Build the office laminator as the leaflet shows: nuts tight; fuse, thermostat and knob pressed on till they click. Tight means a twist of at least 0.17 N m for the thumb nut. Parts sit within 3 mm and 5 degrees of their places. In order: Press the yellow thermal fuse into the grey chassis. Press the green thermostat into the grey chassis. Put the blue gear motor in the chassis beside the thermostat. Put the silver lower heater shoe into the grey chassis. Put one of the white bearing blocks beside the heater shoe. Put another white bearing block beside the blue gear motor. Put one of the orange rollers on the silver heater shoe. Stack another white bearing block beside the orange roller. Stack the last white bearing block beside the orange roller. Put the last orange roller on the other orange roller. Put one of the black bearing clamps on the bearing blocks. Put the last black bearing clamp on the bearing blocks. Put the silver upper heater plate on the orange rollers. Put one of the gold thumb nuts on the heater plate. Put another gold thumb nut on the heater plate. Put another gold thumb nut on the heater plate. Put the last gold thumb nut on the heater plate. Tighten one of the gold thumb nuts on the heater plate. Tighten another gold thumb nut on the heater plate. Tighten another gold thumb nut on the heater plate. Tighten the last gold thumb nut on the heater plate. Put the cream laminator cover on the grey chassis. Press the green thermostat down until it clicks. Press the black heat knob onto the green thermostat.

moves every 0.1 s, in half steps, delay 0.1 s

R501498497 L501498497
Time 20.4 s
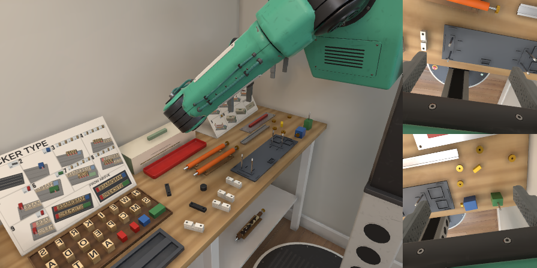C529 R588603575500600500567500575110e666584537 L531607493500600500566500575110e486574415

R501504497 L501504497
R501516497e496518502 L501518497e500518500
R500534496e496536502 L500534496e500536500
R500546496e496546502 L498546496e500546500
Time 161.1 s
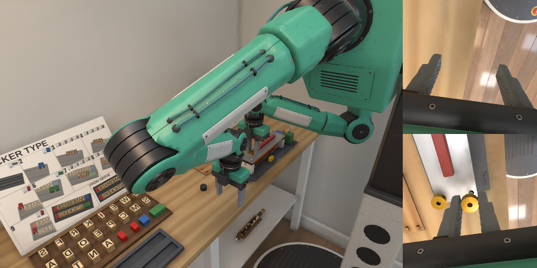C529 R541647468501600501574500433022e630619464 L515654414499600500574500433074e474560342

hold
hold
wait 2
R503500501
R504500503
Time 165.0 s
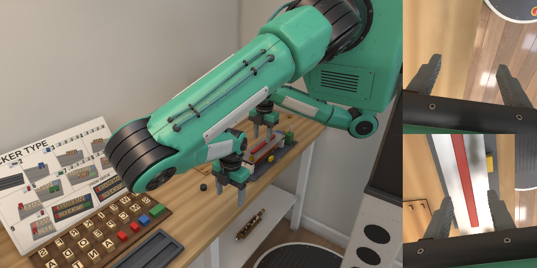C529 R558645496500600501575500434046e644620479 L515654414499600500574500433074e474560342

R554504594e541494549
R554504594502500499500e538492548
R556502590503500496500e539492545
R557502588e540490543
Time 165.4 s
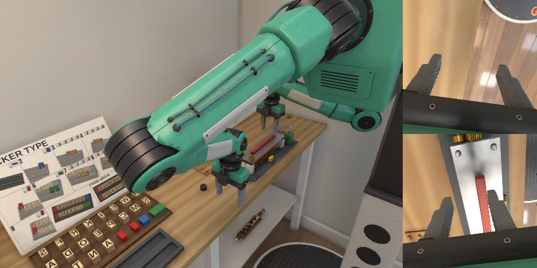C529 R570646519502600502575500434046e653619489 L515654414499600500574500433074e474560341

R554502581e539488539
R536502552
hold
R503498501 L502498499
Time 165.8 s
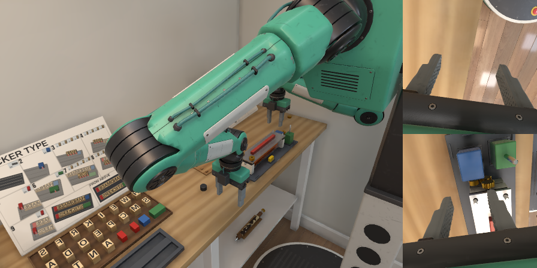C529 R576647528502600502575500434046e659617494 L515654415499600499574500433074e474560341

hold
hold
hold
R525504543
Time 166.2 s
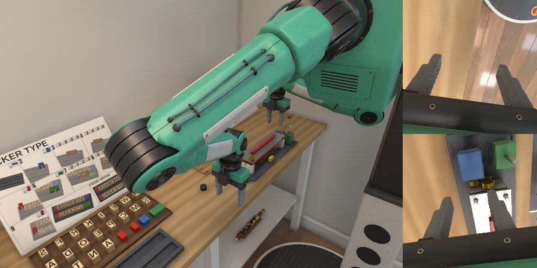C529 R576646528502600502575500434046e658617494 L515654414499600500574500433074e474560341

R548510586502500499500
R561514604
R559518600e538480546
R557518597502500499500e535478545
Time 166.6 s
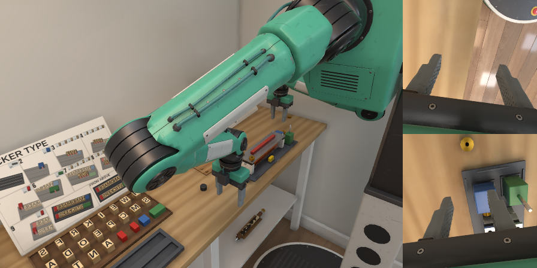C529 R587650547503600503575500434046e665614502 L515654415499600500574500433074e474560341

R556514593e529478542
R555512591e525480539
R556514593502500499500e523480540
R558516594
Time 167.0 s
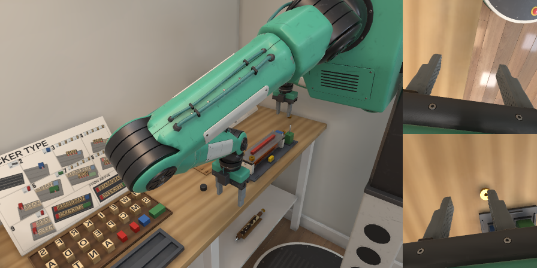C529 R598653567503600503575500434046e671609511 L515654414499600500574500433074e474560341

R559518596502500499500
R557520597
R552518595502500499500
R543512577
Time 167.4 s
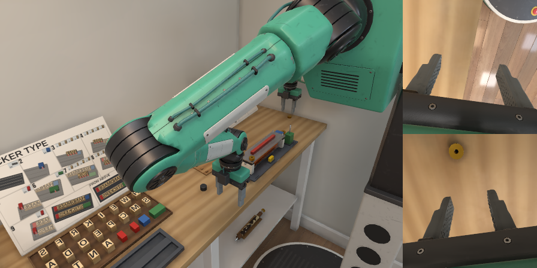C529 R610657588504600504575500434046e673605520 L515654415499600499574500433074e474560341

R533506551
R518502524
R508498507502500499500
hold
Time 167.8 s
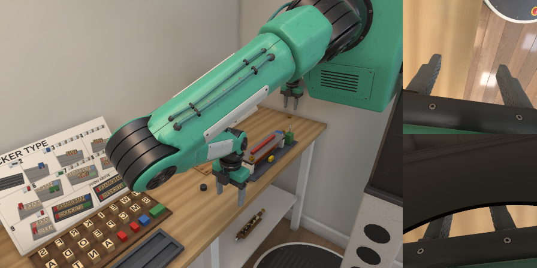C529 R614659596504600504575500434046e673603523 L515654415499600499574500433074e474560341

hold
hold
hold
R498500496
hold
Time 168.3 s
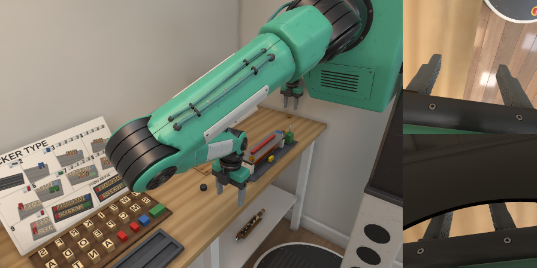C529 R614659595504600505575500434046e673603523 L515654415499600499574500433074e474560341

hold
R501498497
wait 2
R506526499502500499503
R509554500
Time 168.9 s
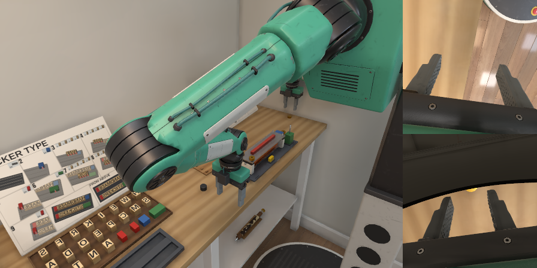C529 R614659595504600505575500434046e673604522 L515654415499600499574500433074e474560341

R509564500e493506495
R504554500501500502496
R502532499
hold
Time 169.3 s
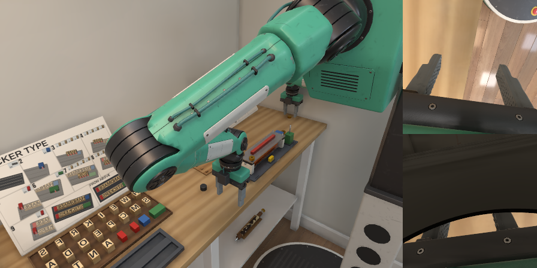C529 R615672595504600505575500434045e671605521 L515654415499600499574500433074e474560341

hold
R502496499502500499466
R502498499
hold
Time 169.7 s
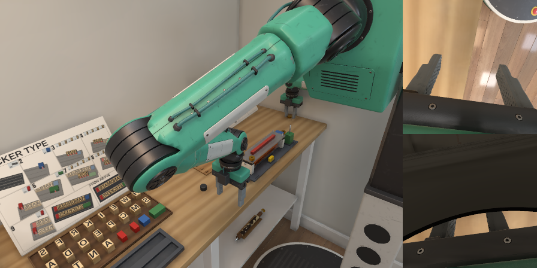C529 R615672596505600506575500434022e671605521 L515654415499600499574500433074e474560341

hold
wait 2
R501470497
R499440494
R492432479
